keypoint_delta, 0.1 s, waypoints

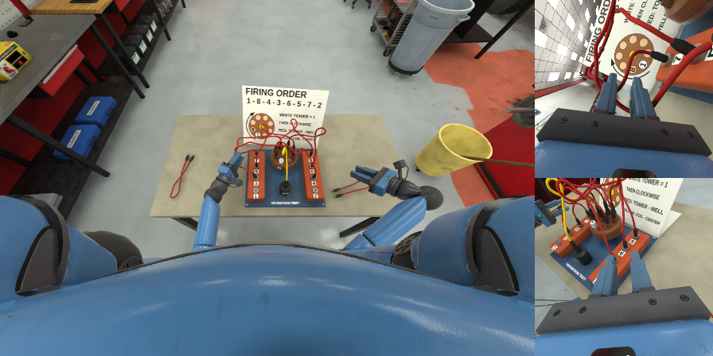R 347 612 339, -61 44 66, 73 0 68, 23. L -134 704 475, 44 -2 90, 20 98 -8, 23. Base. Head 0 63. Camera 832, 0 89 46, 100 0 0

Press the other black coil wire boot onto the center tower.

R499500501499501500499500500 L488502507498503501498494500 B500499500 E502499
